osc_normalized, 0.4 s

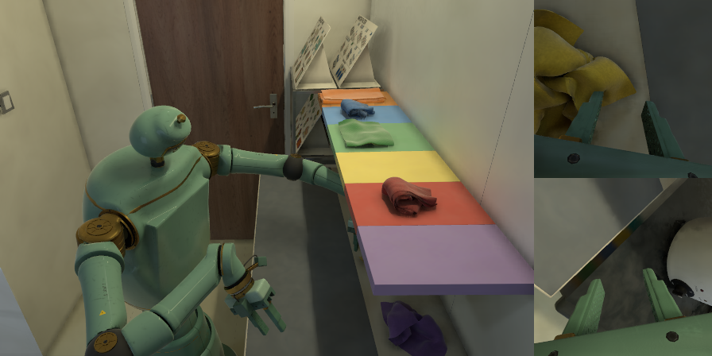R 492 -182 1001, 58 0 -82, 82 0 58, 45. L 625 315 894, 3 0 -100, -100 6 -3, 45. Base. Camera 756 -769 1767, -36 80 -49, 92 39 -3

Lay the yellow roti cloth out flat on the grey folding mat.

[0.000, 0.000, 0.000, 0.000, 0.000, 0.000, 0.18, -0.001, 0.001, -0.125, -0.001, 0.019, -0.018, 0.28, 0.000, 0.000, 0.000]
